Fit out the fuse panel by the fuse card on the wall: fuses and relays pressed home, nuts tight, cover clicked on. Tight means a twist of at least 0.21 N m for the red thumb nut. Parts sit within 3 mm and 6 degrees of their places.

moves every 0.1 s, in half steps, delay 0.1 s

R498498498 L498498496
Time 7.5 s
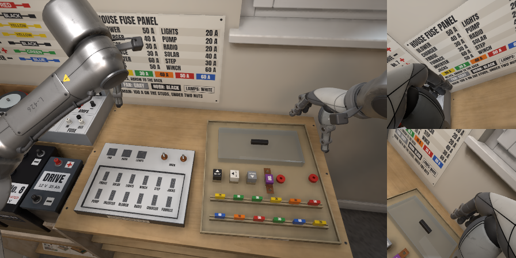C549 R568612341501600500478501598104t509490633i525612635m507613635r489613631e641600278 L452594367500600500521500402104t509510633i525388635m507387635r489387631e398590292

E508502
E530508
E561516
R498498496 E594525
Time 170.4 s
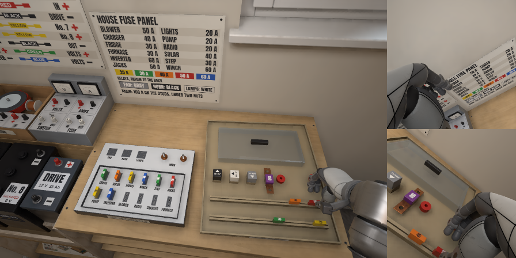C549 R583661319500600500507500600027t515529634i525572636m507572636r489543571e605568218 L439524359500600500497500400104t509510633i525388635m507387635r489387631e369520300

R501530496500502498500
R499520496
R498510499
R498504499
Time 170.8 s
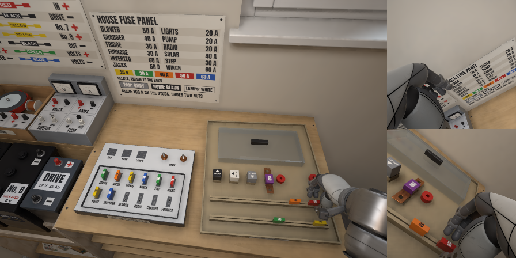C549 R584668318501600499508501600027t515529634i525572636m507572636r489543571e603573218 L439524359500600500497500400104t509510633i525388635m507387635r489387631e369520300

hold
hold
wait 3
R496496499
hold
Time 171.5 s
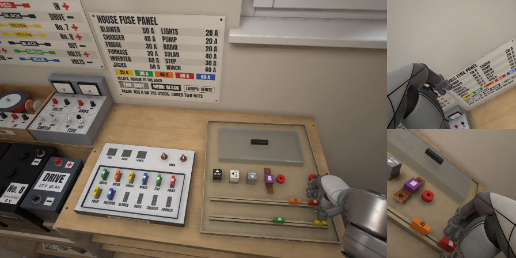C549 R584669318501600499508500600027t515529634i525572636m507572636r489543571e603574218 L439524359500600500497500400104t509510633i525388635m507387635r489387631e369520300

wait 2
R497498497t501504500i500496500m500496500
Rt501505499i500498499m500497499
Rt500502500i500499500m500498500
Rt501503500i500497500m500497500
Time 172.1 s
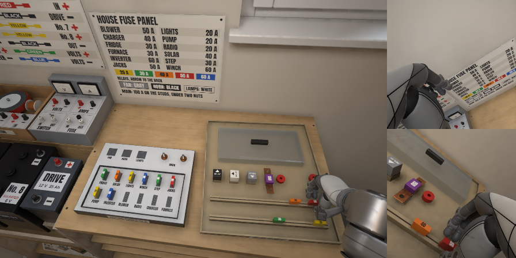C549 R584669318501600499508500600021t515532634i525570635m507570636r489543571e603574218 L440524359500600500497500400104t509510633i525388635m507387635r489387631e369520300

Rt500503500m500495500
Rt501504500i500495500m500494500
Rt501504500i500495500m500495500
Ri500495500m500495500
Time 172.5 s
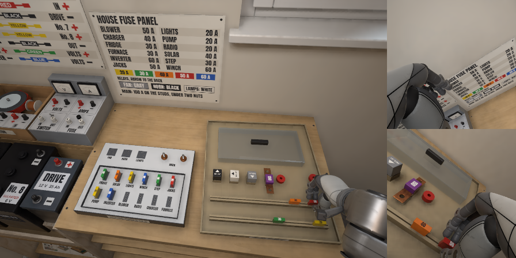C549 R584669318501600499508500600014t516535634i525567635m507565635r489543571e603574218 L440524359500600500497500400104t509510633i525388635m507387635r489387631e369520300

Rt501503500i500495500m500494500
Rt501504500i500495500m500494500
Ri500495500m500499500
Rt500499500
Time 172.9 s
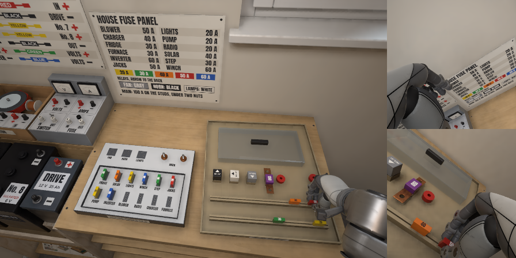C549 R584669318501600499508500600006t516538634i526561636m507559636r489543571e603574218 L440524359500600500497500400104t509510633i525388635m507387635r489387631e369520300

Rt500506498i499497499m499495498r500500499
Rt501512496i499495497m499492496r500500497
Rt502517494i498494497m499491496
Rt502516494r500500497
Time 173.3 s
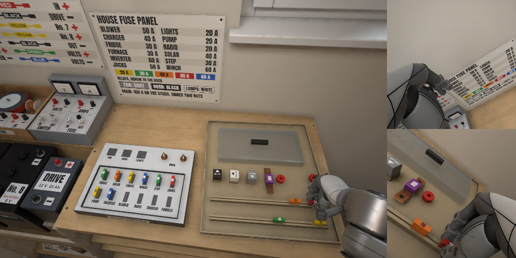C549 R584669318501600500508500600004t517539634i525559636m507559636r489543570e603574218 L439524359500600500497500400104t509510633i525388635m507387635r489387631e369520300

Rt501515495i498493498m499491496r500500497
R499496496t501514495r500500497
R499492496t501514495i499492497r500500497
R497486497t501514495r500501497
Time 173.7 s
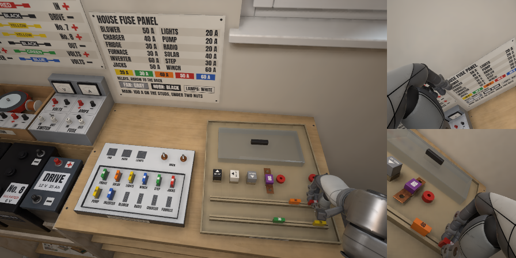C549 R584669319501600500508500600003t517540634i525559636m506559636r489543566e603574218 L440524359500600500497500400104t509510633i525388635m507387635r489387631e369520300

R495476497t501514495r500501497
R493462496t501515495r500501497
R484448496500496500500t501515495
R465436499500484500500t501515495m500492496r500501498
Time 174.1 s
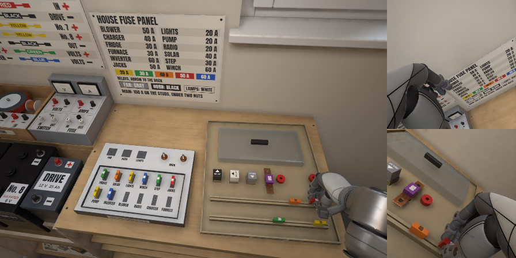C549 R583664318501600500508500600002t517540634i526559635m506558636r489544562e604571217 L440524359500600500497500400104t509510633i525388635m507387635r489387631e369520300

R444434500500476500500t500515495
R433454503500474500500t500515495r500502499
R429482504498474500500t500515495e497490530
R420496504498474500500t500515495
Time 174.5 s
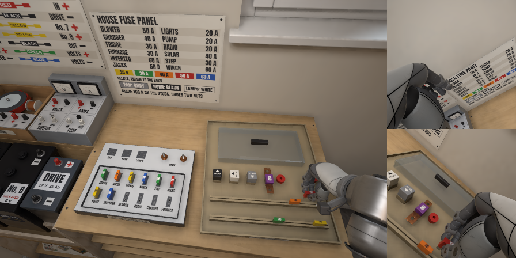C549 R573653318501600500494500600002t517540634i526559635m507558636r489546560e605562219 L439524359500600500497500400104t509510633i525388635m507387635r489387631e369520300

R414498501500472500500t500515495
R407496501500472502500t500515495
R403496500500472502500t500515495
R400494503500472500500t500515495
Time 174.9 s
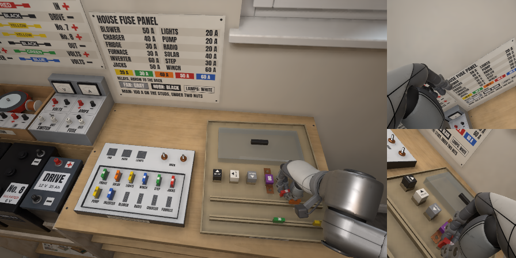C549 R556653319501600500474500597002t517540634i526559635m507558636r489547560e604565225 L440524359500600500497500400104t509510633i525388635m507387635r489387631e369520300

R395498502500472500500t500515495
R391498503500470500500t500515495e477524557
R389498501500470500500t500515495
R387496502500470500500t500515495
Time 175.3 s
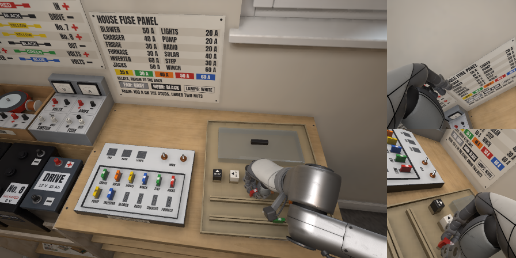C549 R534653320501600500454500589002t517540634i526559635m507558636r489547560e600570235 L439524359500600500497500400104t509510633i525388635m507387635r489387631e369520300

R385496502499470502500t500515495
R386494504499470502500t500515495
R389496503500472500500t500515495
R389496503500472500500t500515495
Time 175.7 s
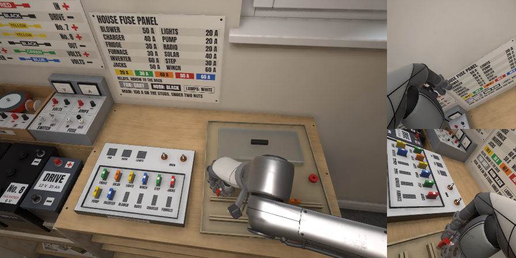C549 R510652321501600500436501577002t517540634i526559635m507558636r489547560e593576248 L439524359500600500497500400104t509510633i525388635m507387635r489387631e369520300

R391496503500470500500t500515495
R393496500500470502500t500515495e442508572
R395496500500472502500t500515495
R397496501500472500500t499515495
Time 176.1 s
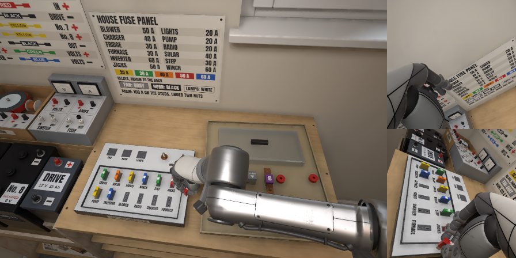C549 R488652322501600500421501561002t517540634i526559635m507558636r489547560e582580263 L439524359500600500497500400104t509510633i525388635m507387635r489387631e369520300

R402500502500472500500t499515495
R405498501500474500500t499515495
R412496502500474502500t499515495
R420496502500474502500t499515495
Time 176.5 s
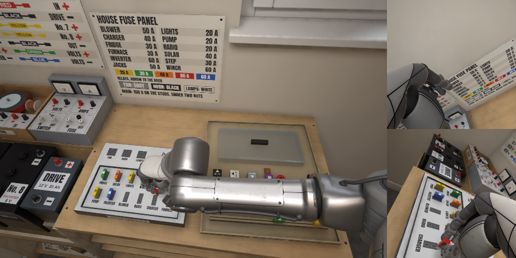C549 R467652323501600500410501544002t517540634i526559635m507558636r489547560e568581277 L439524359500600500497500400104t509510633i525388635m507387635r489387631e369520300

R426496502500476502500t499515495
R433498503502476501500t499515495
R438502501500476502500t499515495
R447512501502476508500t499515495e450488529
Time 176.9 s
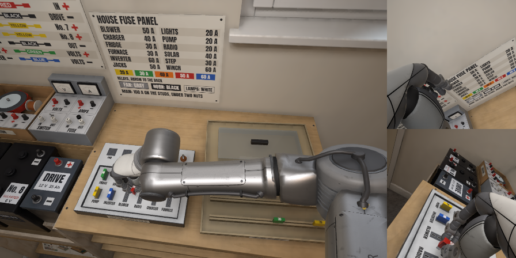C549 R451652324501600501403500526002t517540634i526559635m507558636r489547560e555579286 L439524359500600500497500400104t509510633i525388635m507387635r489387631e369520300

R457524501502480510500t499515495
R475528500502488508500t499515495
R491524498499494504500t499515495
R501520496t499515495
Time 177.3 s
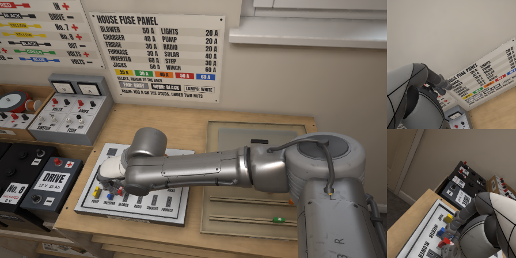C549 R441657324496600501401495512002t517540634i526559635m507558636r489547560e546579291 L439524359500600500497500400104t509510633i525388635m507387635r489387631e369520300

R501514498t499515495
R501510498t499515495
R501506498t499515495
Rt499515495
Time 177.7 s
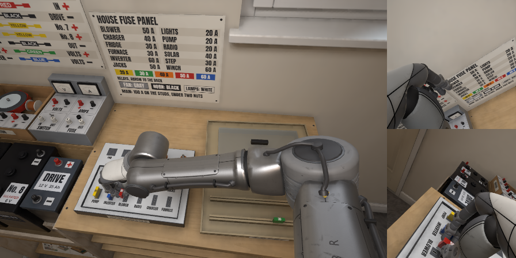C549 R441660324495600501401495511002t517540634i526559635m507558636r489547560e545581290 L439524359500600500497500400104t509510633i525388635m507387635r489387631e369520300

Rt499515495
Rt499515495
Rt499515495
Rt498515495
Rt498515495
Rt498515495
R501500498t498515495
Rt498515495
Rt498515495
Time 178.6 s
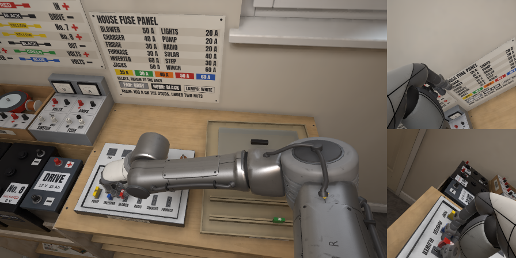C549 R441661324495600501401495511002t517540634i526559635m507558636r489547560e545581290 L439524359500600500497500400104t509510633i525388635m507387635r489387631e369520300

Rt498515495
Rt498515495
R499500496504500501500t498515495
R499504494508498500500t498515495
R500506494t498515495
R501506496504500499500t498515495
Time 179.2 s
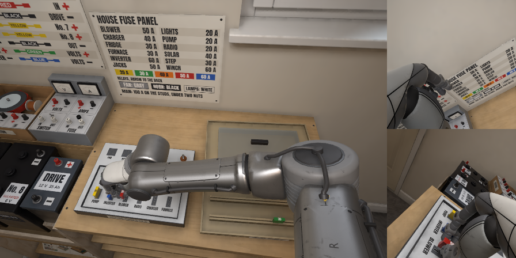C549 R441662324495600503401494510002t517540634i526559635m507558636r489547560e546582289 L439524359500600500497500400104t509510633i525388635m507387635r489387631e369520300

R500504498502500500500t498515495
R500504498t498515495
R500504498t498515495
R499504496t498515495
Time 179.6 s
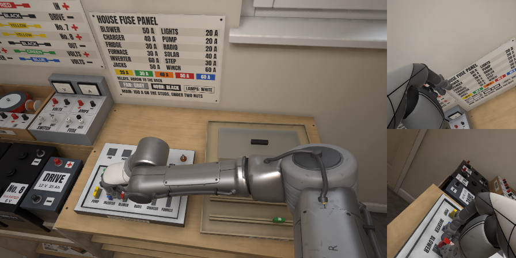C549 R442663324495600505401494510002t517540634i526559635m507558636r489547560e546584289 L439524359500600500497500400104t509510633i525388635m507387635r489387631e369520300

Rt498515495
R501502498t498515495
R501504498t498515495
R501506498t498515495
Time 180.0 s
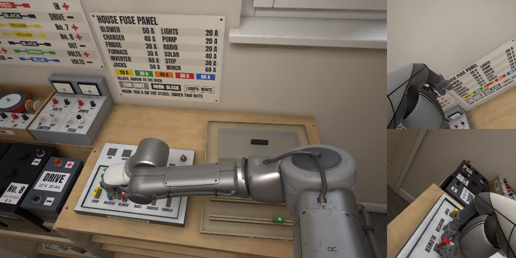C549 R441664324495600505401494510002t517540634i526559635m507558636r489547560e546584289 L439524359500600500497500400104t509510633i525388635m507387635r489387631e369520300

Rt497515495
R500504498t497515495
Rt497515495
Rt497515495
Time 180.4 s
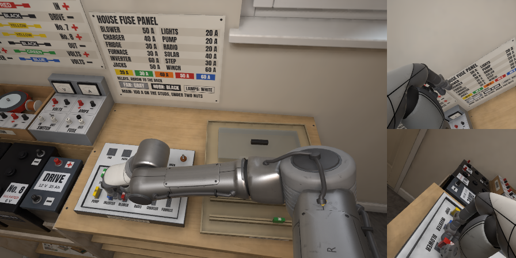C549 R442664324495600505401494510002t517540634i526558635m507558636r489547560e545584289 L439524359500600500497500400104t509510633i525388635m507387635r489387631e369520300

Rt497515495
Rt497515495
Rt498523491i497489496m499489495
R501504498t500529488i497486494m499486493
R501506498t500529487m499486492
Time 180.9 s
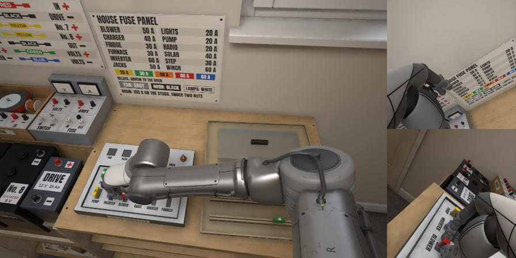C549 R442664324495600505401494510002t517540634i525558635m507558636r489547560e545584289 L439524359500600500497500400104t509510633i525388635m507387635r489387631e369520300

R501508496t500529487i497485493m498485492
R501510496t499529487m497486493
R501510498t500529487
R501512498t499529487m500485492
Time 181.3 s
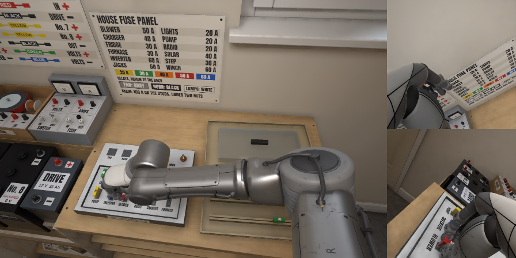C549 R442665324495600505401494510001t517541634i526558635m506558636r489547560e545585289 L439524359500600500497500400104t509510633i525388635m507387635r489387631e369520300

R501514498t499528487
R501516498t499528487m496486493
R501514496t500529487
R501514496t500529487
